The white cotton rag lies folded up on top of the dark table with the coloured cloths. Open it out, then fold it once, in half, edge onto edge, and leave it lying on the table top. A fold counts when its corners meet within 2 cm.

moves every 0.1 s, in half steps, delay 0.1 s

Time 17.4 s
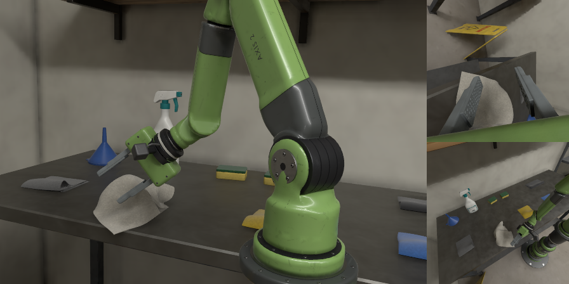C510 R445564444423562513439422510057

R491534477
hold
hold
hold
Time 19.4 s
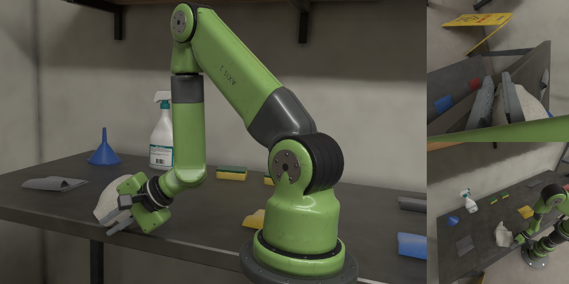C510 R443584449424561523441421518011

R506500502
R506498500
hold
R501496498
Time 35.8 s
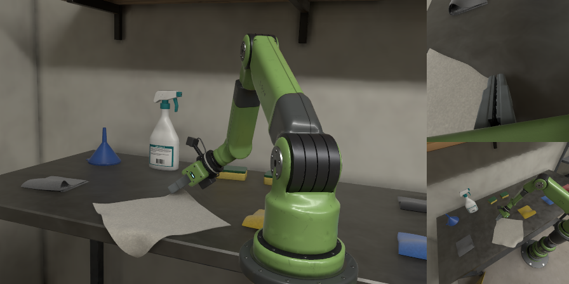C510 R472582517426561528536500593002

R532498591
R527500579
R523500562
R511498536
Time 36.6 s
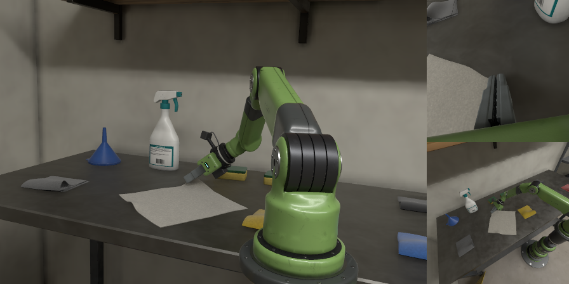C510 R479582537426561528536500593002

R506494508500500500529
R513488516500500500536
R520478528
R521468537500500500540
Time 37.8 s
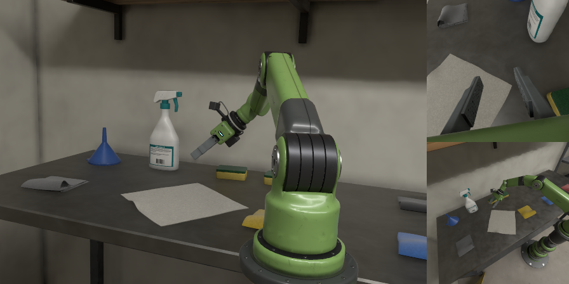C510 R487561536432571518522496597056

R499484452497472473500
R498484453498470475504
R500482455498470475500
R502482454497472473500
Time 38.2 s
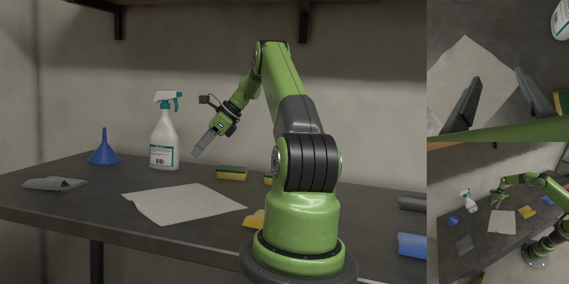C510 R487557526443582504502496600060

R502482454497472473500
R504482456497472476503
R504488459502468483500
R505494464506464490500
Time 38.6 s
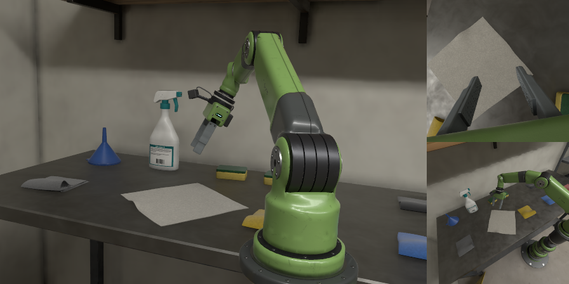C510 R488554518458591493482499598063

R505500470508462494500
R505502473507464495503
R505502476508464497500
R505504473508464497500
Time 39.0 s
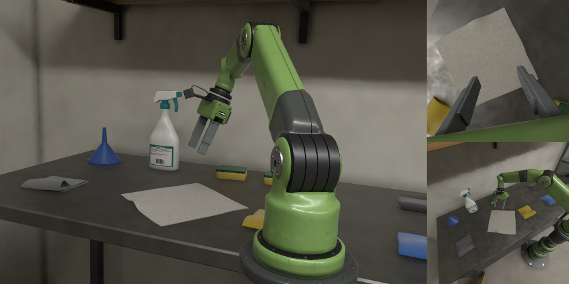C510 R488553512464593489460495592066

R505502473508464497500
R505502473508462497503
R507502474508462497500
R505502473508464497500
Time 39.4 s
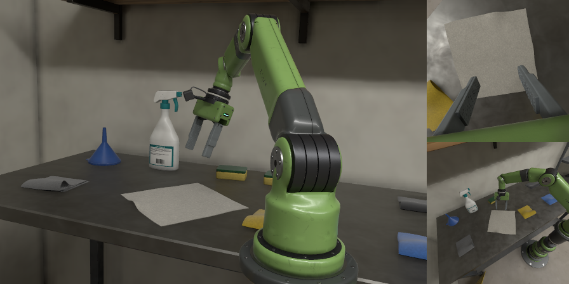C510 R490554506470594486436491576069

R504502474508464497500
R505502476508464497503
R505502476508462497500
R505502476510462495500
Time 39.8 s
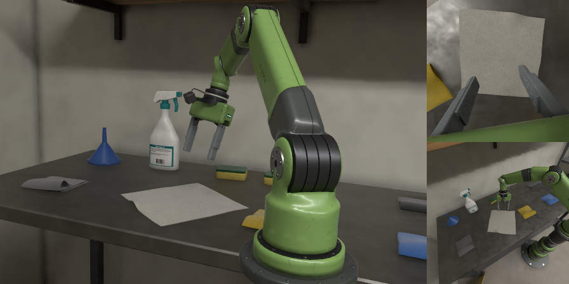C510 R491555501476596485418488557072

R507502477510464495500
R507502477507464495500
R505502476507464495500
R504502477508462497504
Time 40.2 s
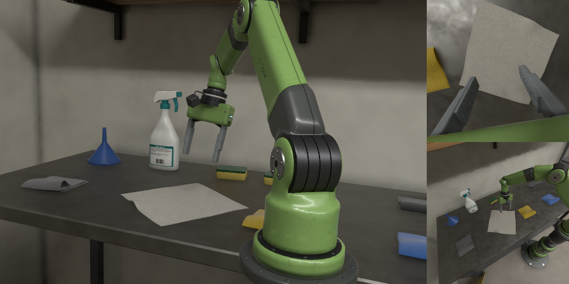C510 R492555496483597485406488533072

R504502477508464497500
R504502477508464497505
R504500477508464497500
R506500478508462497500
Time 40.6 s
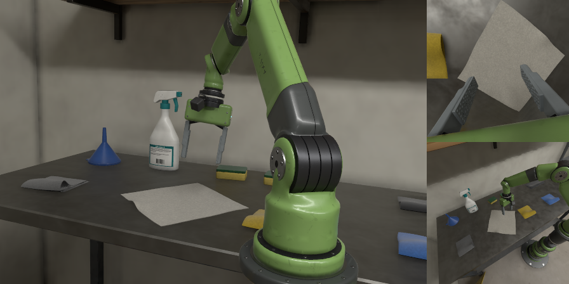C510 R493555492489599488401489508077

R507502477510462495500
R505504476510464495503
R505502476508464497500
R506500478508464497500
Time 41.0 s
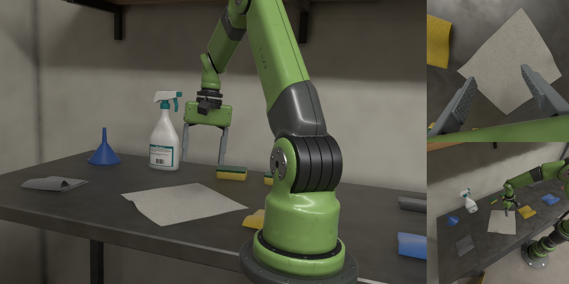C510 R494556487494599492402493481080

R506500478508464497500
R506500478508464497500
R506502478508466497500
R504502483507470495503
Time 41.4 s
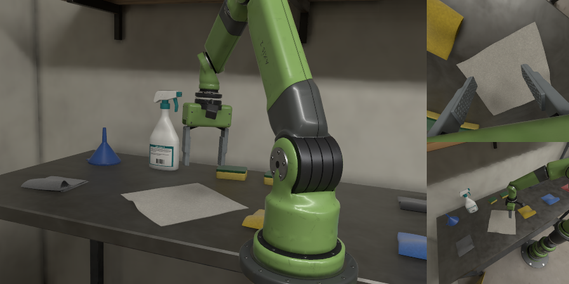C510 R495556483498600497410497457080

R502500486505476497500
R501500490504482498500
R501500493503490500500
R500500497500496500500
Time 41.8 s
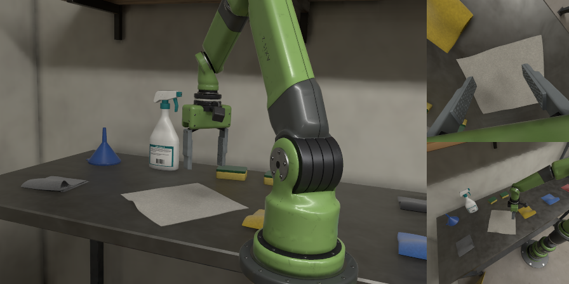C510 R496556480500600501418500443083

hold
hold
hold
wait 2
R503522497
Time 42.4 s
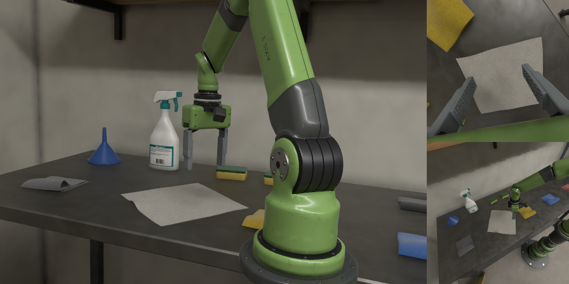C510 R496556480500600500418500443083

R505544494500500500503
R508562491500500500503
R508566491500500500503
R506570490500500500495
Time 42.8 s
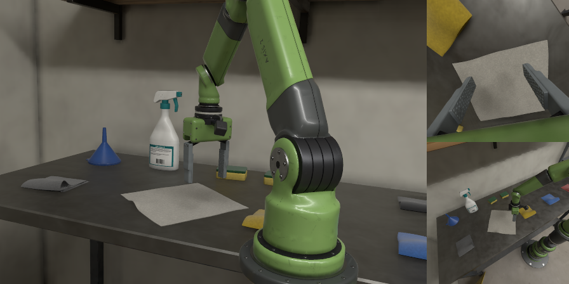C510 R497567478500600500418500443086

R506570490
R505566491
R505562494
R504552498
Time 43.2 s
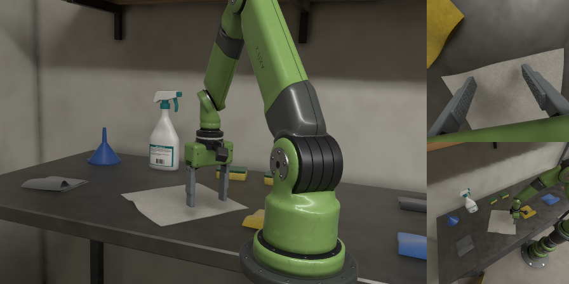C510 R498580477500600500418500443081

R502538501
R499520502
R500508500500500500491
hold
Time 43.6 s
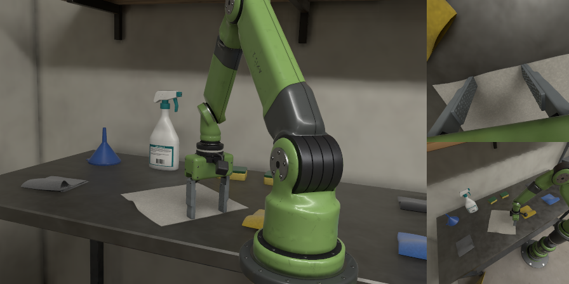C510 R498584477500600500418500443080

R500510500500500500490
R498510499500500500490
R500510497500500500490
R501510498500500500490
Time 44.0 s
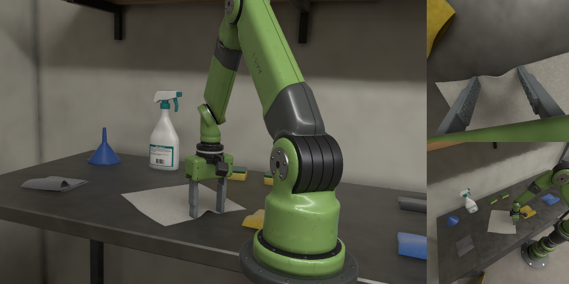C510 R498585477500600500418500443060

R501508498500500500490
R500508500500500500490
R501508498498500499490
R501508498498500499490
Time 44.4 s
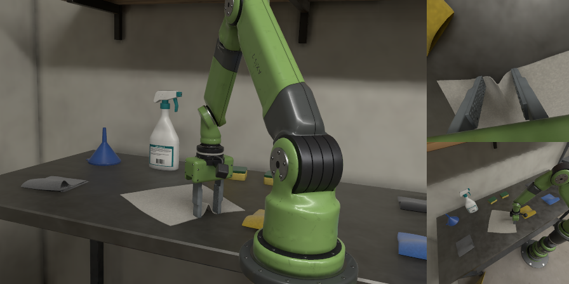C510 R498586477500600500418500443040

R501506498500500500490
R498506499500500500490
R498506499500500500490
R500504500500500500490
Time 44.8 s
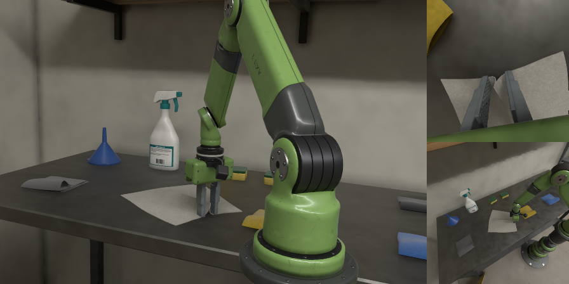C510 R498587477500600500418500443020

R500504500500500500490
R500504500
R499504502500500500495
R499504502500500500495
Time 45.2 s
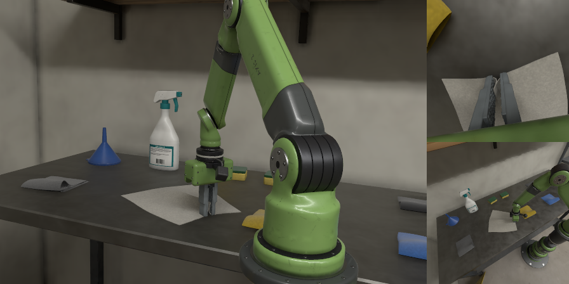C510 R498588477500600500418500443004

R499504502
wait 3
R498492499497506497500
R494478498494514498500
R490464496491522498500
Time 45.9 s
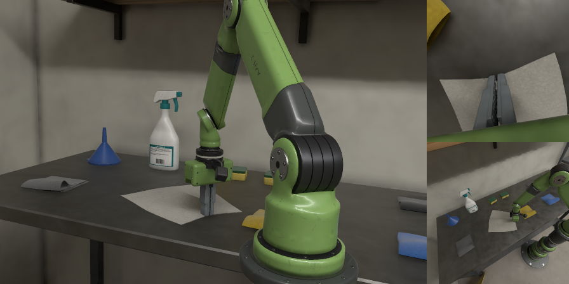C510 R498587477501600499417500445003

R487456494489526498500
R484450494485530495500
R484446494484532494500
R484444494484534494500
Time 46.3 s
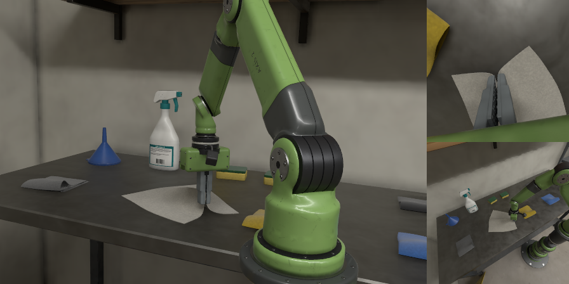C510 R495578475502600491408498461003

R481444494485534495500
R482444493485534495500
R481444491485534495500
R479448485484532497500
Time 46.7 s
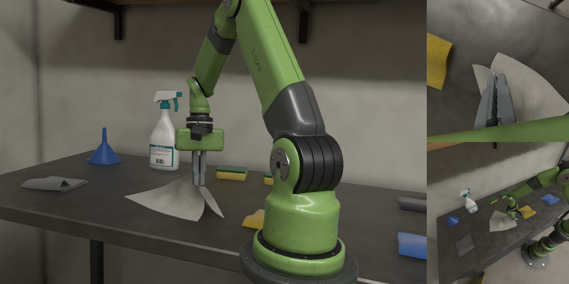C510 R492567474502598480401499484003

R474452478484532500500
R471456469483534504500
R466460463485534505500
R465462461486534507500
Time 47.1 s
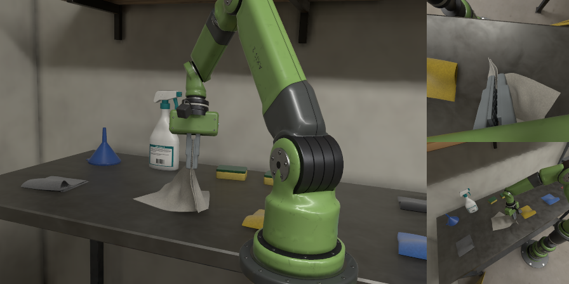C510 R486557469496595470400498508003

R463462460486532507500
R466462460485534508500
R464462459485534508500
R463460460485534508500
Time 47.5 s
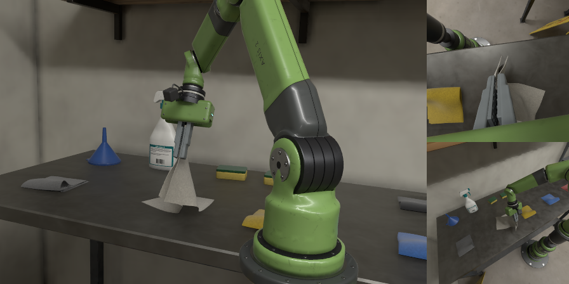C510 R479549461484592463405495531003

R462458459483534507500
R465460461485532505500
R465460461485532505500
R463458463486534507500
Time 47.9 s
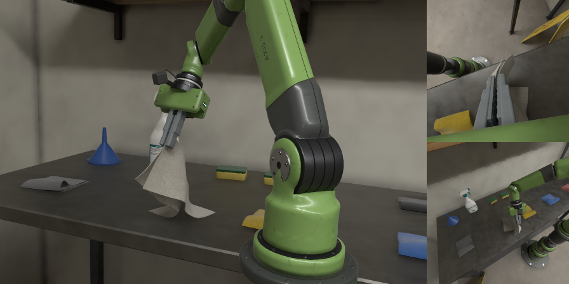C510 R472541453471587459415496552003

R463458466485534508500
R463458466485534508500
R465462467486534507500
R465474470489534509500
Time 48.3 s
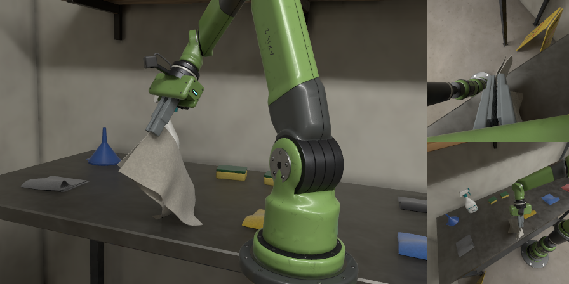C510 R465533446457581460430498571003

R467490477492534512500
R466498481494534513500
R465502483495534512500
R466502484497534513500
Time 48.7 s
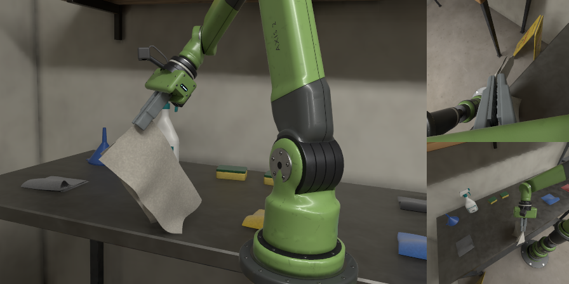C510 R458531442442575467449498586003

R468502485497534513500
R468502485497534513500
R469502487497534513500
R471500488495534515500
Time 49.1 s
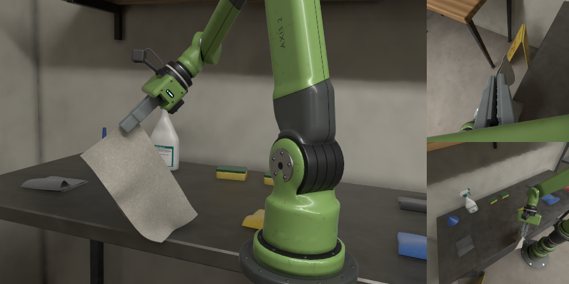C510 R452531439431569479468497595003

R472498489495534515500
R472500486497534513500
R474502488497534513500
R475502489496530510500
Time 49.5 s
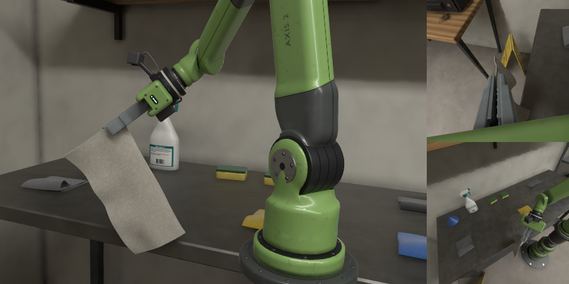C510 R445531436421561497494498600003

R481500491498526509500
R488500495498516506500
hold
hold
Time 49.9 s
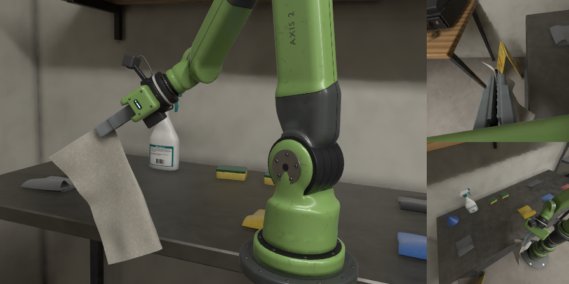C510 R442532434418557508509499600003

hold
hold
hold
hold
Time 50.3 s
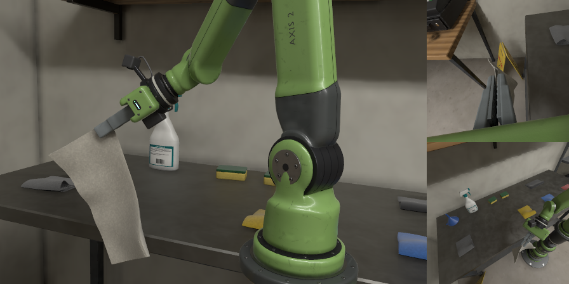C510 R442532434418557508509500600003

hold
hold
hold
hold
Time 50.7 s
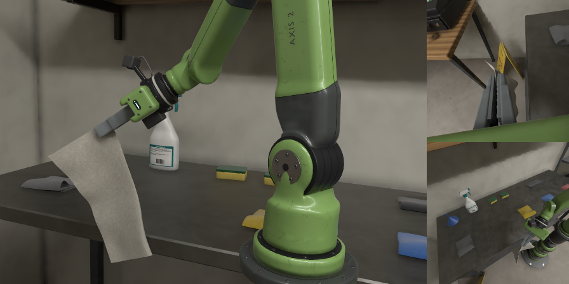C510 R442532434418557507509500600003

hold
hold
hold
hold
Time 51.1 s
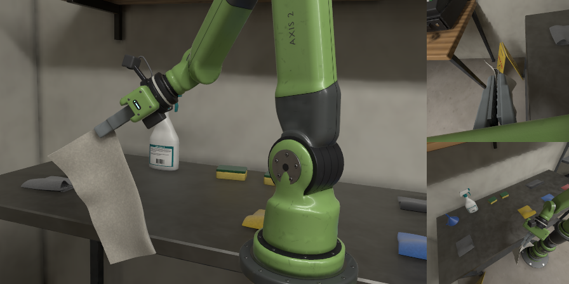C510 R442532434418557507509500600003

hold
hold
hold
hold
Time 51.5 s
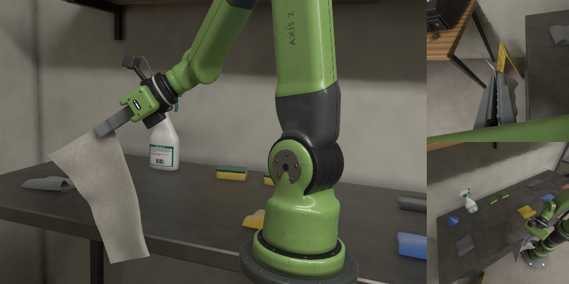C510 R442532434418557507509500600003

hold
hold
hold
hold
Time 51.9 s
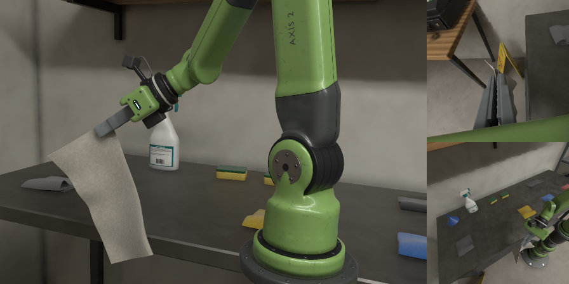C510 R442532434418557507509500600003

hold
hold
hold
hold
